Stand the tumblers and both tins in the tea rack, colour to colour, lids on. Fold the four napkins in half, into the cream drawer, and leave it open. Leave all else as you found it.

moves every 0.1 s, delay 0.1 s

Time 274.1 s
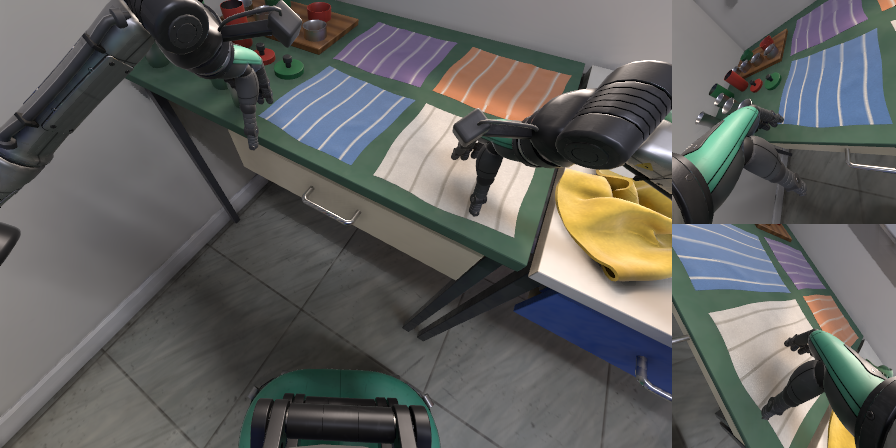C559 R554584322500600500505500600096t515488623i521606624m504606625r487607622l472604602e618557245 L468571346500600500496500400096t515512623i521394624m504394625r487393622l472396602e401556277

hold
R500497500e501495500 L500496500
R500490499e502485499 L500489499e505497497
R500481499501500500500e502474497 L500480499501500500500e508492495
R500474499e501469496 L500474498e510487493
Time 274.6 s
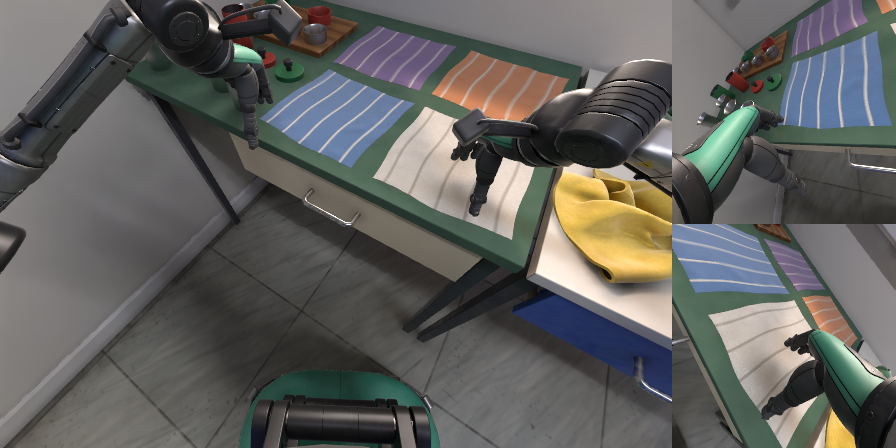C558 R554584323500600500505500600096t515488623i521606624m504606625r487607622l472604602e618556246 L468570347500600500496500400096t515512623i521394624m504394625r487393622l472396602e403558278

R500470499501500500500e500467496 L500470498501500500500e510482494
R500472500e499469496 L500472499e509480494
R500476500e499471496 L500477500e507480493
R500479500e498474496 L500480500e507480493
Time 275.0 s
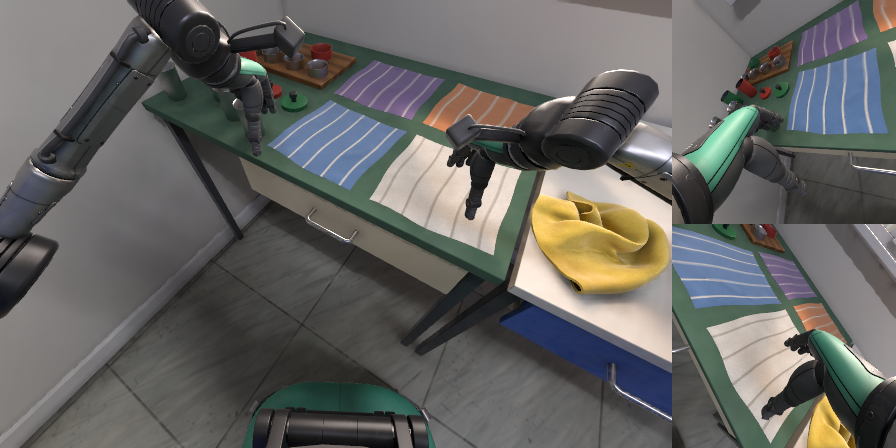C555 R554584328500600501505499600096t515488623i521606624m504606625r487607622l472604602e618557250 L468571352500600501496501400096t515512623i521394624m504394625r487393622l472396602e406563282

R500479500e498474496 L500479500e506480493
R500480499e498474496 L500479500e506479493
R500479499e498474496 L500479500e507479494
R500479500e498474496 L500480500e507480494
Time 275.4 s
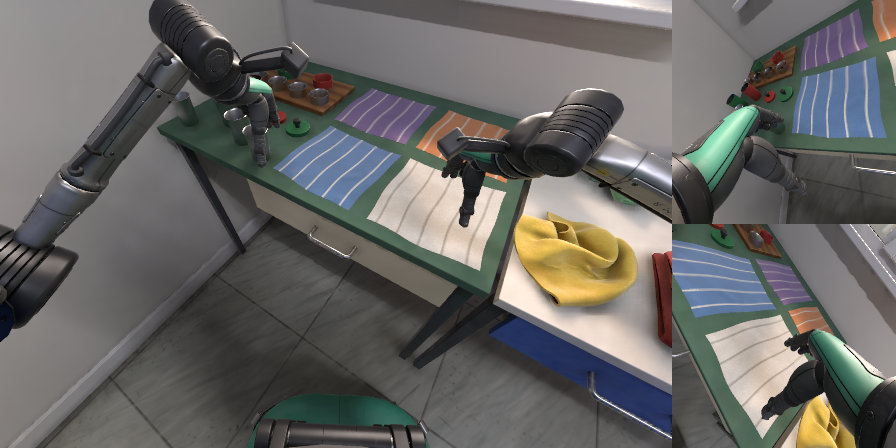C553 R554587333500600501505499600096t515488623i521606624m504606625r487607622l472604602e618557254 L468574357500600501496501400096t515512623i521394624m504394625r487393622l472396602e408566284

R500480500e498475497 L500481500e507481494
R499481500e498475497 L500482500e508482494
R500484500499500500500e498475497 L500484501499500500500e508483493
R500488500e498477497 L500488500e508486493
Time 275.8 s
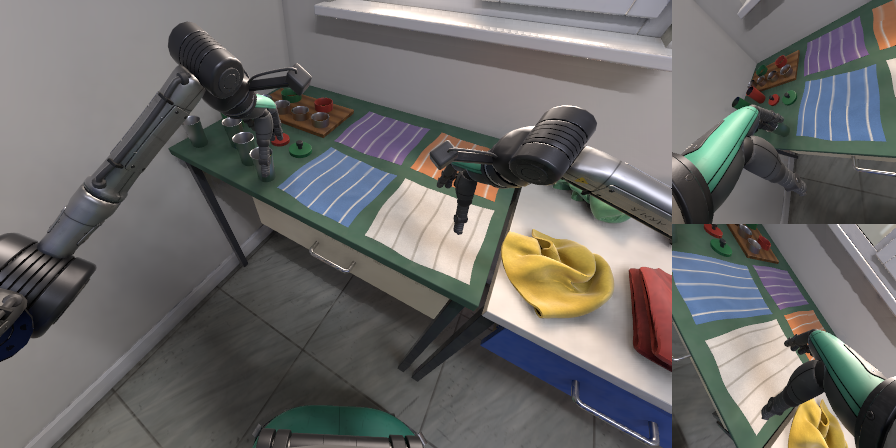C550 R554589337500600501505499600096t515488623i521606624m504606625r487607622l472604602e617558257 L468576361500600501496501400096t515512623i521394624m504394625r487393622l472396602e411569286

R500495500e499486498 L500496500e507495495
R500500500 Le504502498
hold
hold
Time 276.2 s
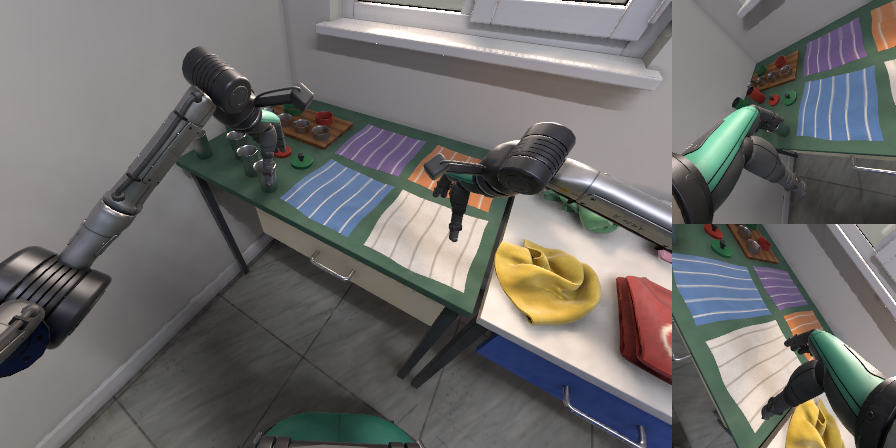C549 R554593340500600500505500600096t515488623i521606624m504606625r487607622l472604602e617556258 L469580364500600499496499400096t515512623i521394624m504394625r487393622l472396602e414571286

hold
hold
B501502499
B504507494
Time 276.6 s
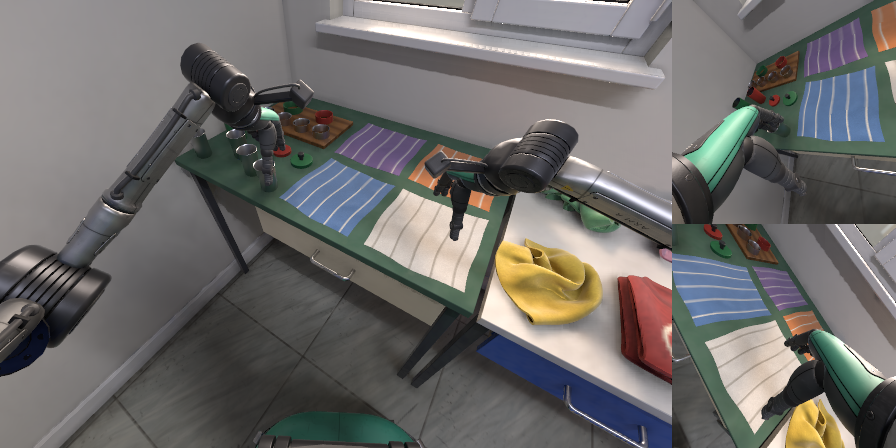C549 R555592339500600500505500600096t515488623i521606624m504606625r487607622l472604602e617556258 L469580363500600500496500400096t515512623i521394624m504394625r487393622l472396602e414571286

B509515487
B514524479
B520532473
B525540466
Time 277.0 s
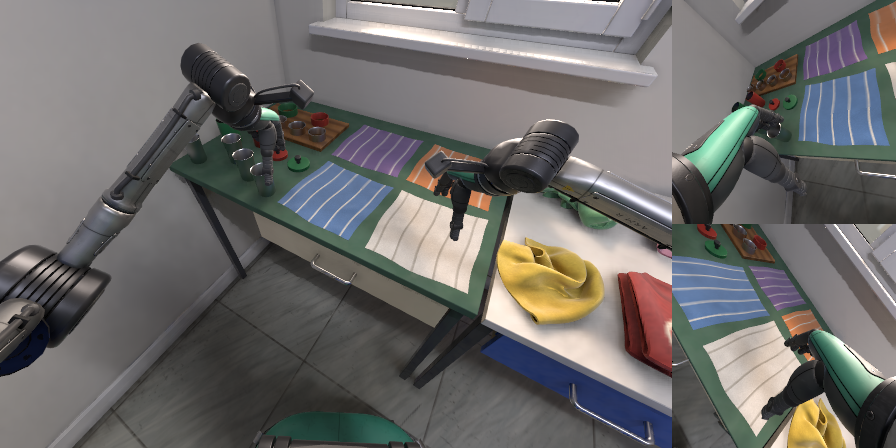C549 R554592340500600500505500600096t515488623i521606624m504606625r487607622l472604602e617556258 L468579364500600500496500400096t515512623i521394624m504394625r487393622l472396602e414571284

B529546460
B532552455
L499500501 B536556451
B538560448
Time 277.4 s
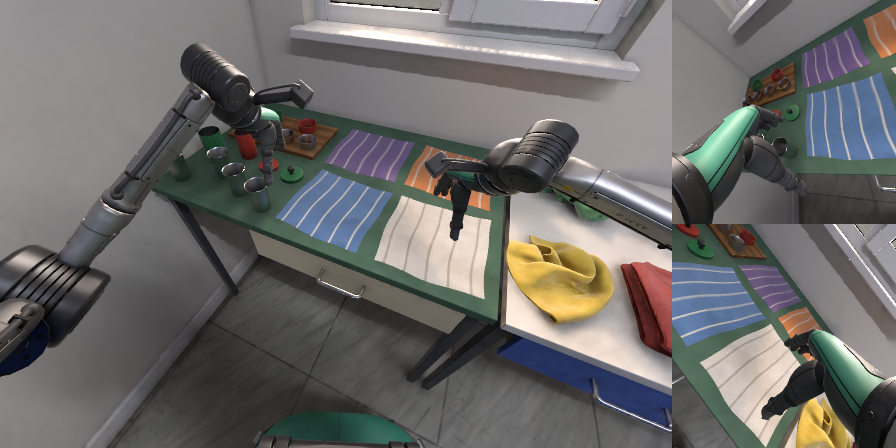C549 R554592339500600500505500600096t515488623i521606624m504606625r487607622l472604602e619556258 L468579364500600500496500400096t515512623i521394624m504394625r487393622l472396602e416571283

B540562446
B540563446
B540562446
B538560448
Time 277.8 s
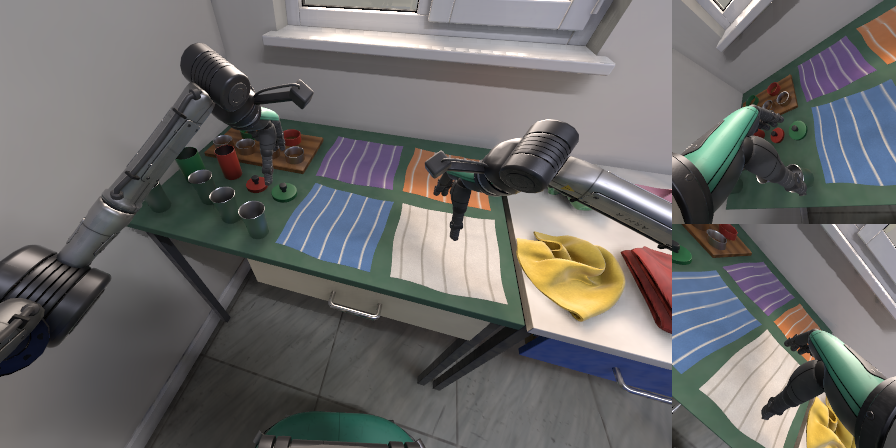C549 R555592339500600500505500600096t515488623i521606624m504606625r487607622l472604602e620556258 L469580364500600500496500400096t515512623i521394624m504394625r487393622l472396602e416571282

B536557450
B533553454
B530547459
B526541465
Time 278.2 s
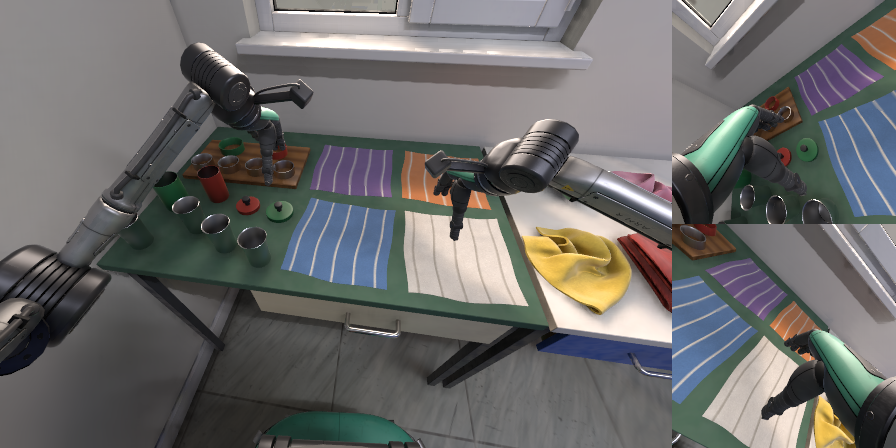C549 R555592339500600500505500600096t515488623i521606624m504606625r487607622l472604602e618556258 L469580364500600500496500400096t515512623i521394624m504394625r487393622l472396602e415571285

B521534471
B515526478
B510516486
B504508493
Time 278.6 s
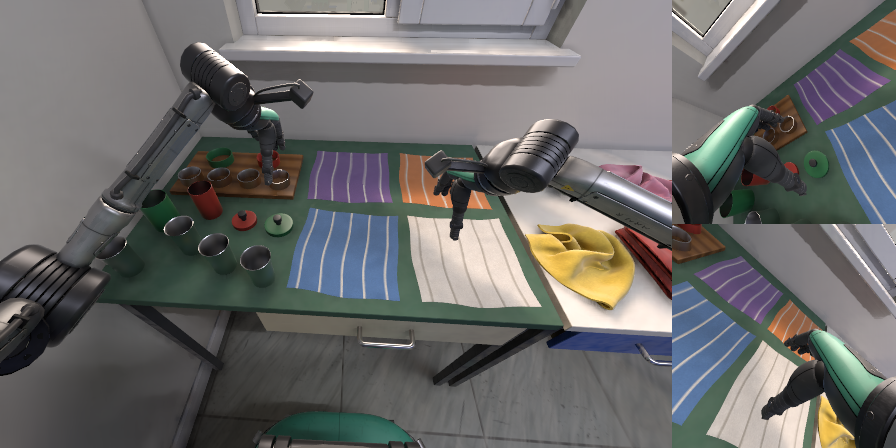C549 R555592339500600500505500600096t515488623i521606624m504606625r487607622l472604602e618556257 L469580363500600499496499400096t515512623i521394624m504394625r487393622l472396602e415571284

hold
hold
hold
hold
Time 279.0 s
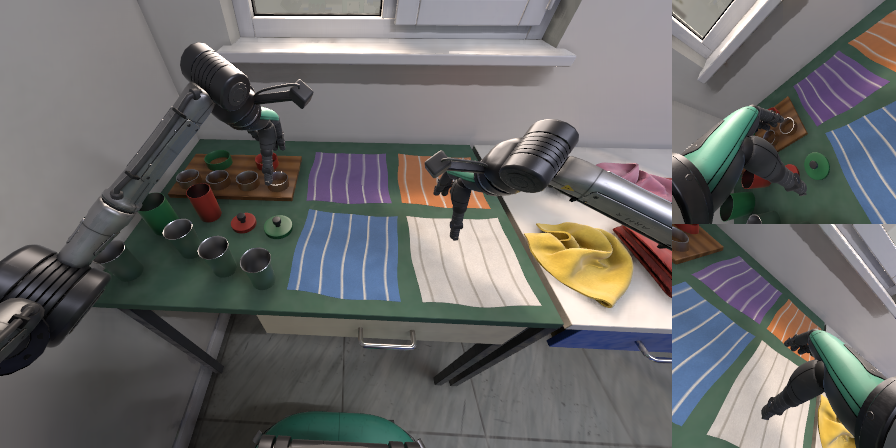C549 R554592340500600500505500600096t515488623i521606624m504606625r487607622l472604602e617556258 L468579364500600500496500400096t515512623i521394624m504394625r487393622l472396602e414571286

hold
hold
hold
hold
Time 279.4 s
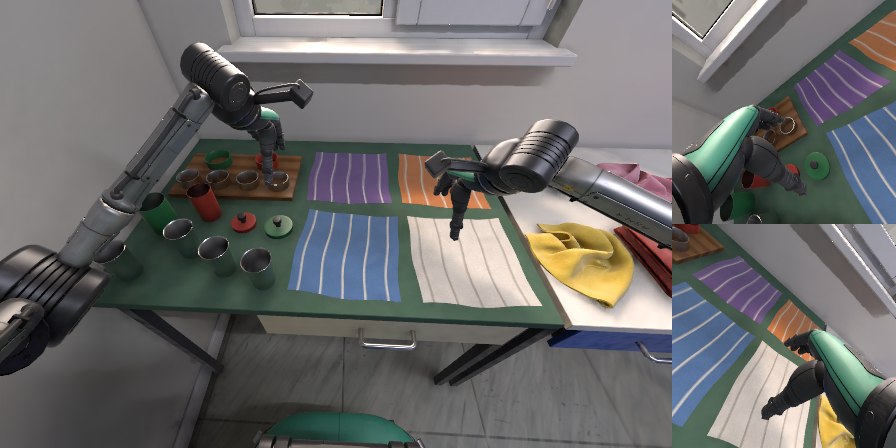C549 R555592339500600500505500600096t515488623i521606624m504606625r487607622l472604602e617556258 L468580364500600500496500400096t515512623i521394624m504394625r487393622l472396602e414571286

Lr500501500
Li501500500m501500500r500518501l500505503
Li502500500r501547490l503533506
Li502500500m502500500r502561461l507560489
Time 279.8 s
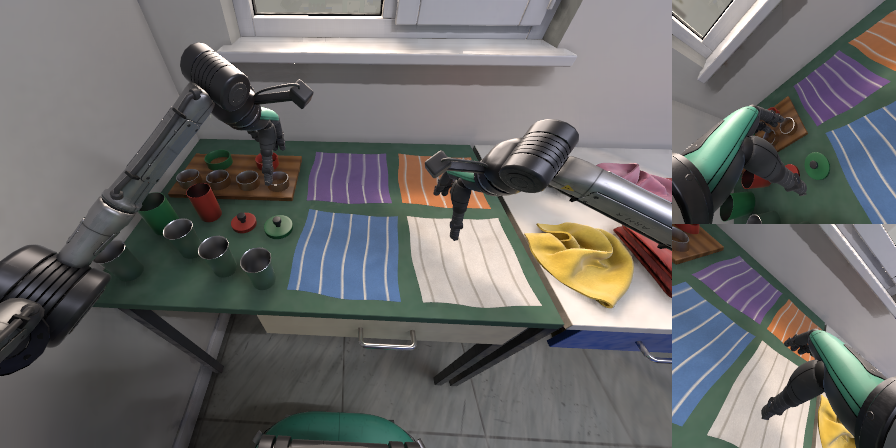C549 R555592339500600500505500600096t515488623i521606624m504606625r487607622l472604602e617556258 L468580364500600500496500400096t515512623i522395624m505394625r488418621l473408608e414571285

Lr502541450l507555459
Lr501515460l502526455
Ll501504475
Lr500501494l500499491
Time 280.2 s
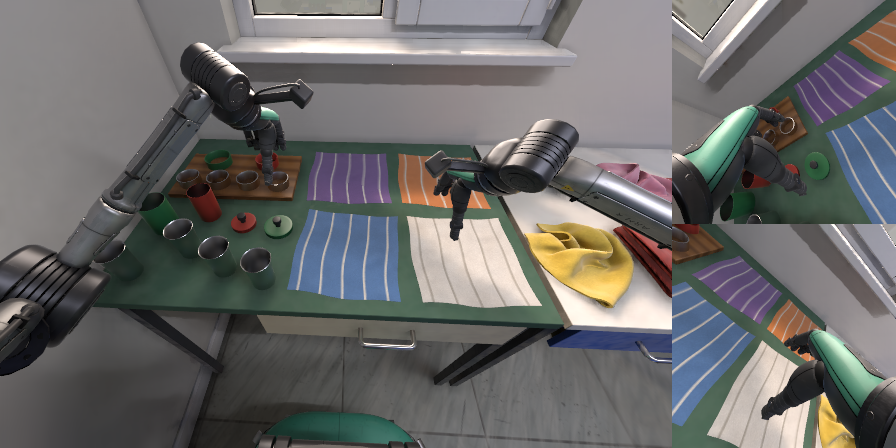C549 R555592339500600500505500600096t515488623i521606624m504606625r487607622l472604602e617556258 L468579364500600500496500400096t515512623i523394624m506394625r490459570l478462565e414571286

L500500499l501500496
L499502495t500499500l500499497
L498504489t500498501i500501501m500502500
L497507482
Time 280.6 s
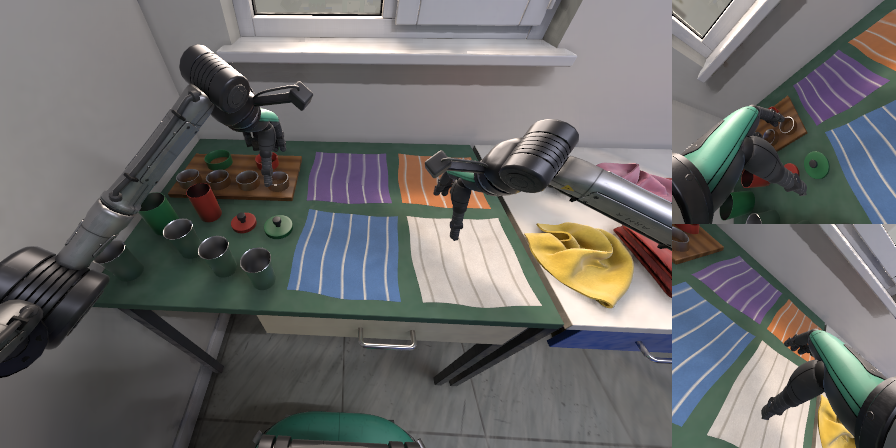C549 R555592339500600500505500600096t515488623i521606624m504606625r487607622l472604602e617556258 L468580362500600500496500400096t515512623i523394624m506394625r490460567l478461560e414572285

L496510476t500498501i500503501m500503500
L494513470
L493516465t500497501i501500500m500502500
L492518461t500496501i501500500m500502500r500500499
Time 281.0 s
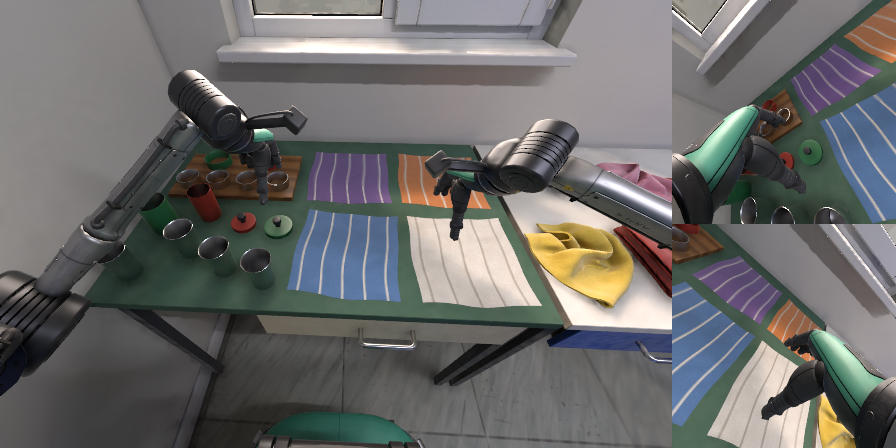C549 R555592339500600500505500600096t515488623i521606624m504606625r487607622l472604602e617556258 L466585350500600500496500400096t515509624i523399626m506397625r490460567l478461560e407576276

L490518459t500491502i500503500m500505500r500499498l501500498
L489517459t500498500i500501500m500503500r501500500l501500500
L489518460499501500500t500495501m500503500r501500500l501500500
L491519465t500503499i500493498m500501500r500500501
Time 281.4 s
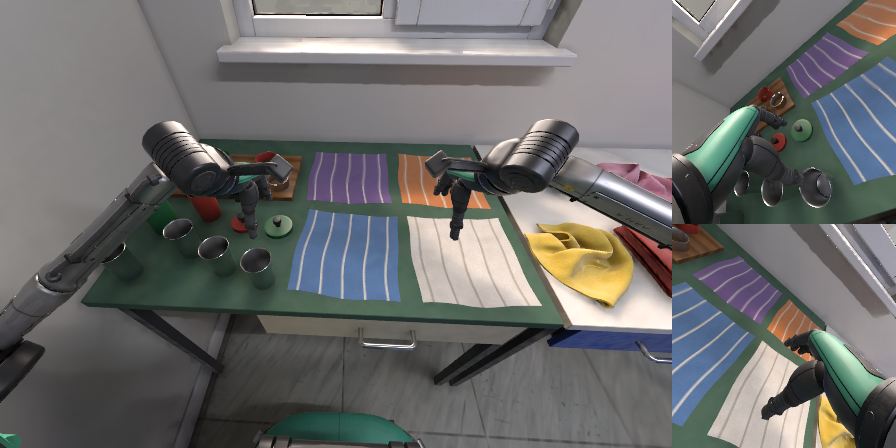C549 R555592339500600500505500600096t515488623i521606624m504606625r487607622l472604602e617556258 L462592336500600501496501400085t515503625i523404627m506401625r490460566l479461559e399579266

L493521472t500502499i500496498
L496521481i500498498
L498520488i500499499
L498516493i501497498e494497491
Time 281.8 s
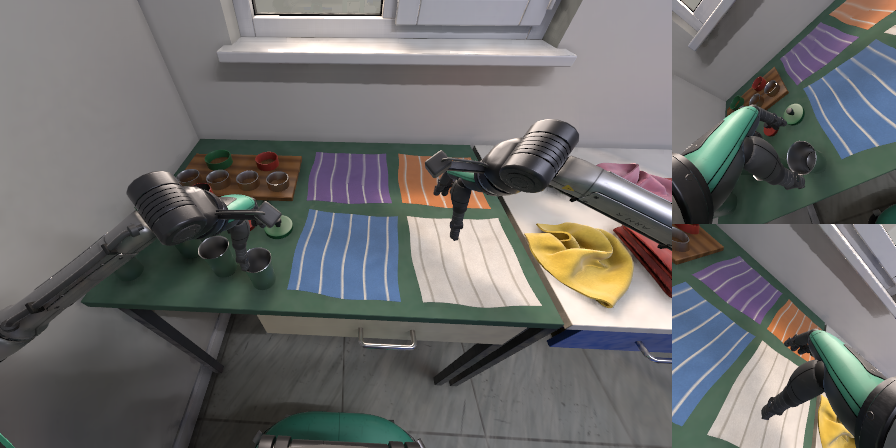C549 R555592339500600500505500600096t515488623i521606624m504606625r487607622l472604602e617556258 L460600326500600500495500400086t515505624i523404627m506402625r490460566l479461559e392578255

L498511496i501496498
L498506498t500497500i501493498m500501500
Lt500488501i500497499m500506500r500500498l500500499
Lt500501500i500496498m500499500r500500499l500501500
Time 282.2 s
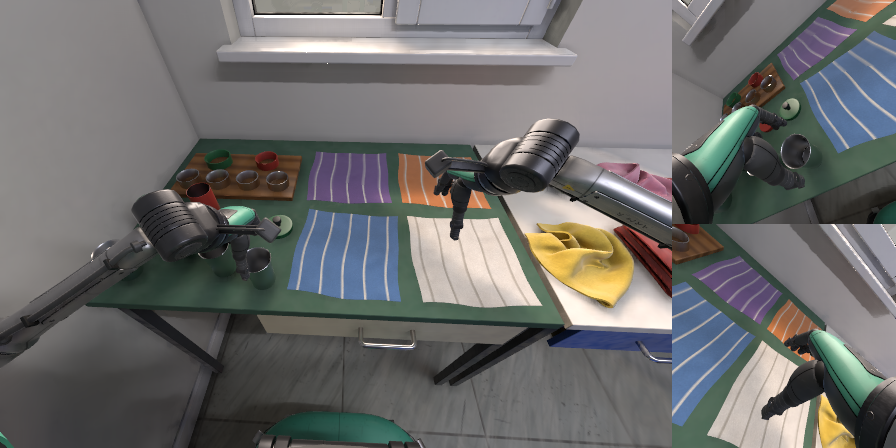C549 R555592339500600500505500600096t515488623i521606624m504606625r487607622l472604602e617556258 L459604324500600500495500400085t515503624i524403627m506403625r490460566l479461559e390578251

Li500497498m500498500r500500501
Li500496498r500500501l500500501
L501502500t500501500i500496498
L501508500
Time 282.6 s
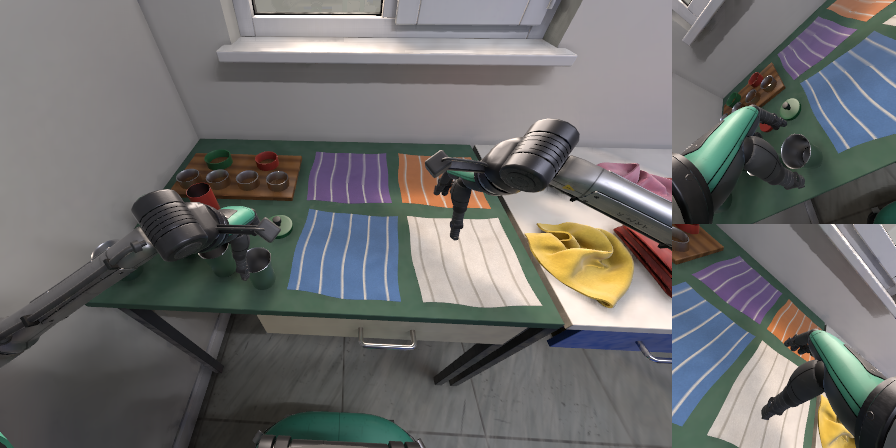C549 R555592339500600500505500600096t515488623i521606624m504606625r487607622l472604602e617556258 L459604324500600500495500400086t515504625i523405627m506402625r490460566l479461560e390578251

L502515500t500498500i501496498m500502500
L502521499t500494501i501495499m500504500r500500499l500500499
L502521498t500500499i501492498m500502500r500499500l501500500
L500516499t500500499i500497498r500499500
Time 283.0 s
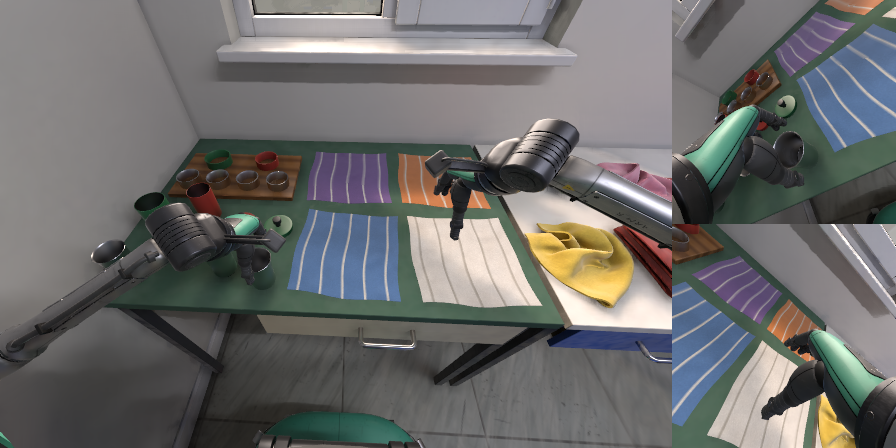C549 R555592339500600500505500600096t515488623i521606624m504606625r487607622l472604602e617556258 L460611324500600499495499400082t515501625i524403627m506405625r490460566l479461559e391579250

L500510499i500500499r500500501
Li500503499
Lt500498501i500501500m500501500
Lt500500501i500503500m501500500
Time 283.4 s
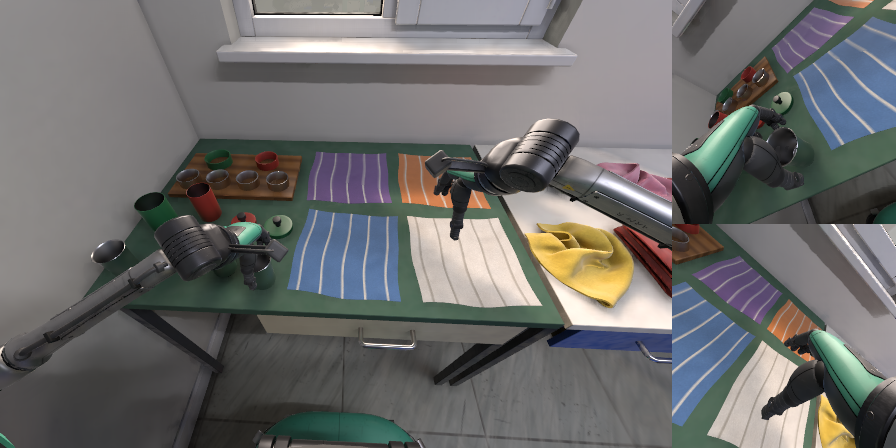C549 R555592339500600500505500600096t515488623i521606624m504606625r487607622l472604602e617556258 L460614324500600500495500400083t515502624i524402625m506405625r490460567l479461560e391580248

hold
Lt500498500m500502500
L500500500t500492500i500506500m500508500
Lt500490499i500511500m500512500
Lt500491500i500512500m500512500
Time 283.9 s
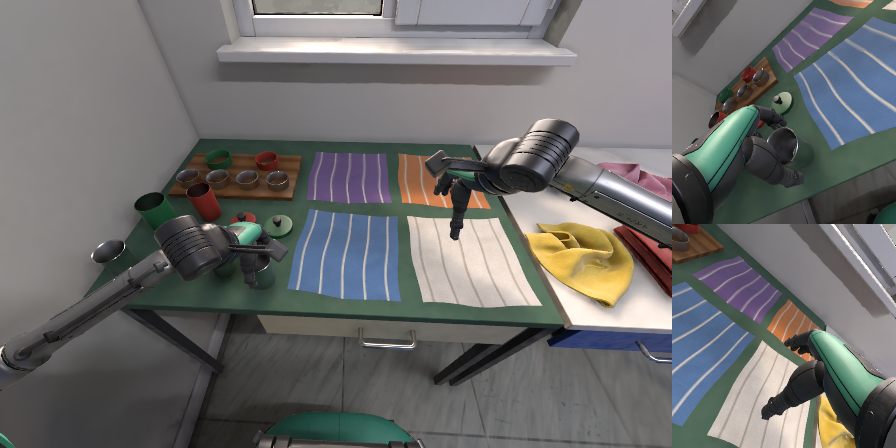C549 R555592339500600500505500600096t515488623i521606624m504606625r487607622l472604602e617556258 L460614324500600500495500400071t515496625i524409626m507410625r490460567l479461560e391580248

Lt500490500i500511500m500512500
Lt499489500i500510500m500505500
Lt499502500i500505500m499500500
Lt500501500i500501500m500502500
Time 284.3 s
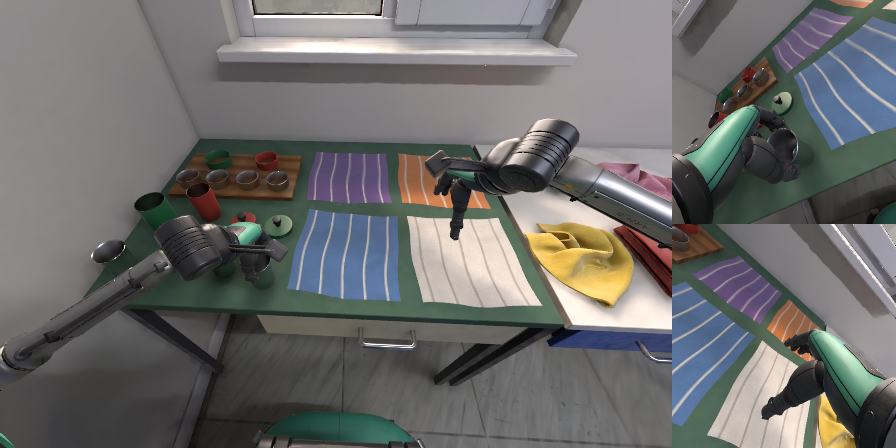C549 R555592339500600500505500600096t515488623i521606624m504606625r487607622l472604602e617556258 L460614324500600500495500400052t515488625i524421626m507420626r490460567l479461560e391580248

Lt501494499i500502499m500505499r500500498l500500499
Lt501487498i499504499m500507498r500500497l500500497
Lt501485498i499506499m500507498r500500497
Lr500500497l501500497
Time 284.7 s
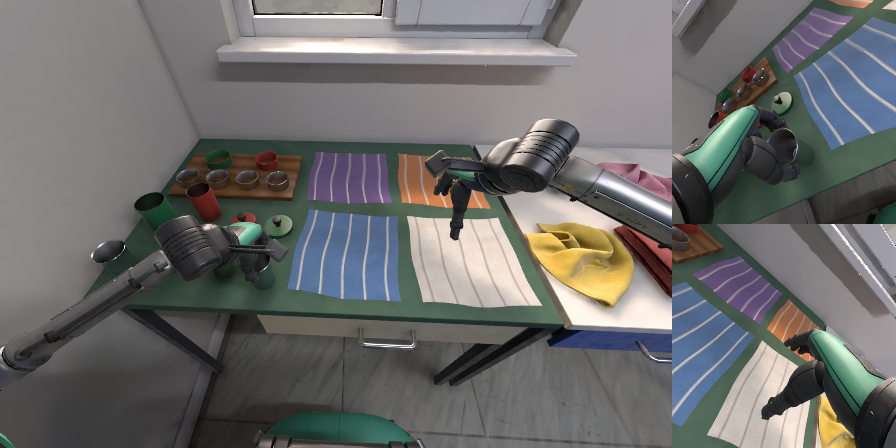C549 R555592339500600500505500600096t515488623i521606624m504606625r487607622l472604602e617556258 L460614324500600500495500400051t515487624i523422625m506421625r490460564l479461558e391580248

Lt501485498i500508499m500509498r500500497
Lr500500497l501500498
Lr500500497l500500498
hold
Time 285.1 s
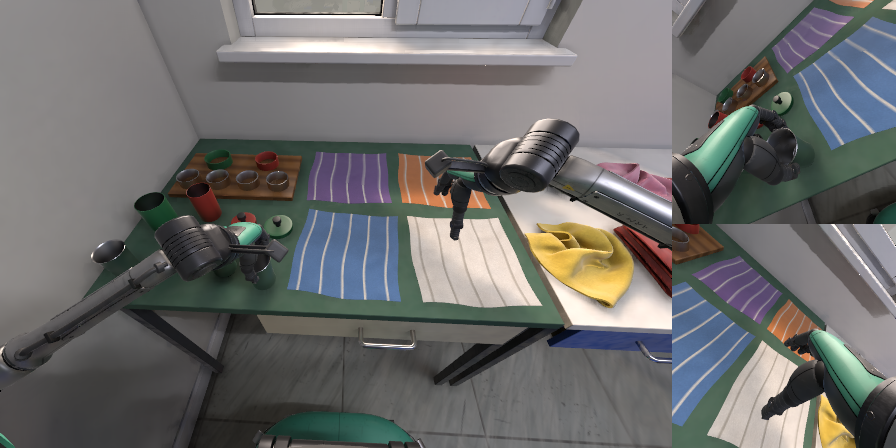C549 R555592339500600500505500600096t515488623i521606624m504606625r487607622l472604602e617556258 L460614324500600500495500400050t516487624i524423625m506421625r490460561l480461555e391580248

L500496500r500499497l500500498
L499490500
L499482500
L500474499r499499499l500499499
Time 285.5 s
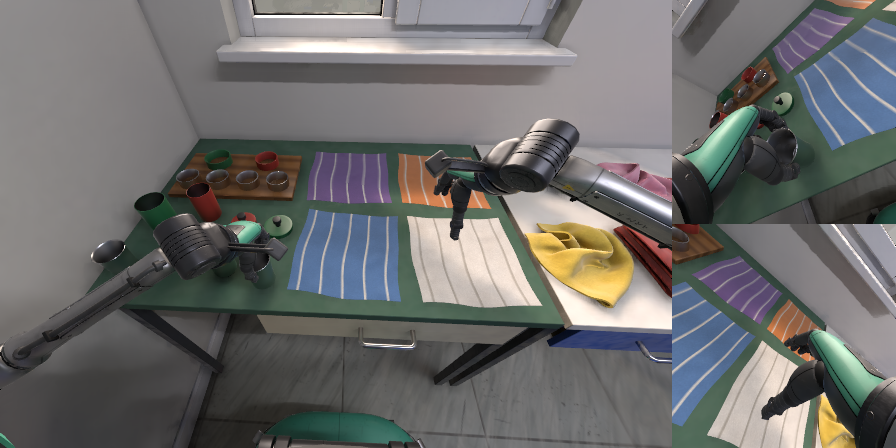C549 R555592339500600500505500600096t515488623i521606624m504606625r487607622l472604602e617556258 L460613324500600500495500400050t516487624i524423625m507421625r491459558l479461553e391579249

L500470503
L500470512
L499476525r500499499l500499499
L498487538
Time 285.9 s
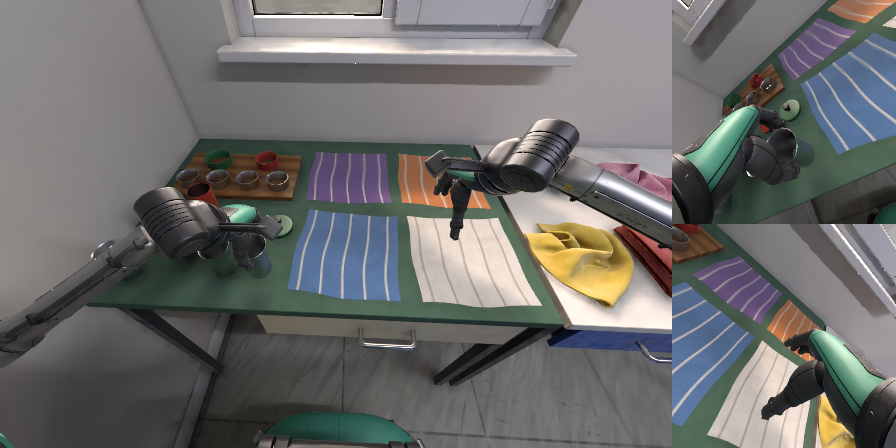C549 R555592339500600500505500600096t515488623i521606624m504606625r487607622l472604602e617556258 L460602326500600500495500400050t516487624i524423625m507421625r490459557l479460552e391578253

L498496547
L498499551
L498498553
L497498553
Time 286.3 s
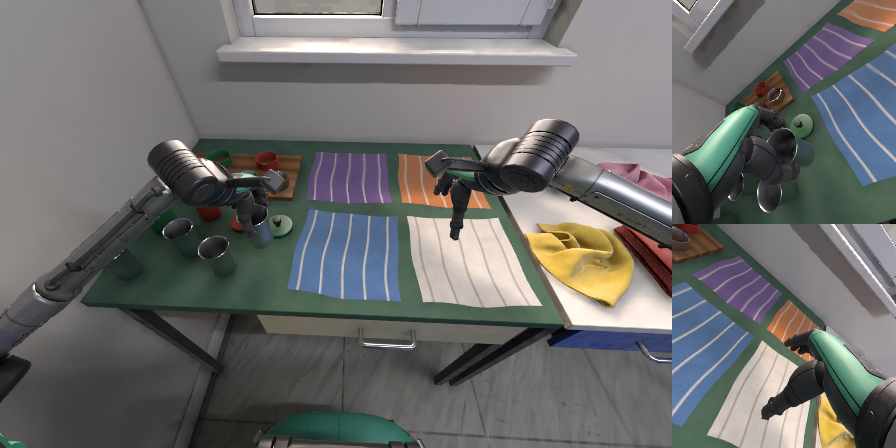C549 R555592339500600500505500600096t515488623i521606624m504606625r487607622l472604602e617556258 L459598343500600499495499400050t516487624i524423625m507421625r490458556l478459551e398579264

L497498553
L497499552
L498500552
L497501553
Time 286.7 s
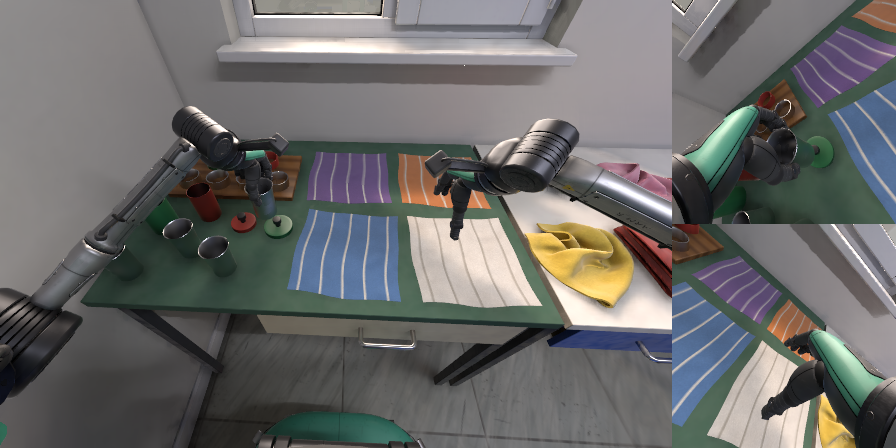C549 R555592339500600500505500600096t515488623i521606624m504606625r487607622l472604602e617556258 L458598364500600499495499400050t516487624i524423625m507421625r490458556l478459551e408577276

L497502553
L498501553
L499499550
L500498547
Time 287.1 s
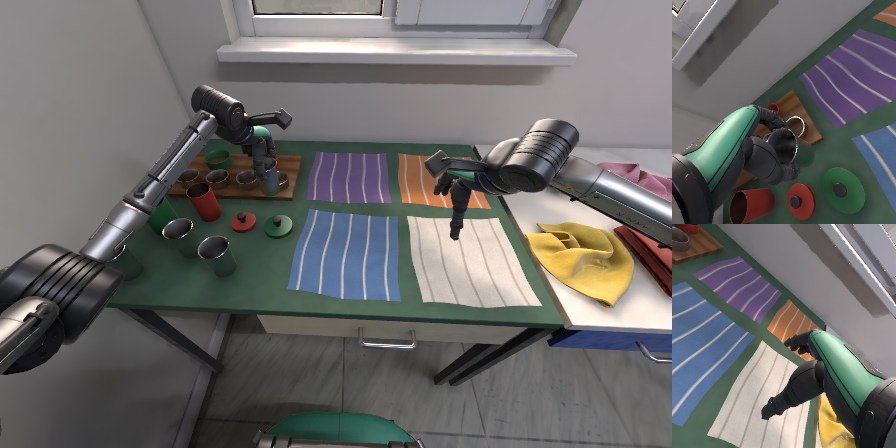C549 R555592339500600500505500600096t515488623i521606624m504606625r487607622l472604602e617556258 L457598388501600498495498400050t516487624i524423625m507421625r490458556l478459551e423569291

L500500539
L499504528
L498508517502499501500
L498510508
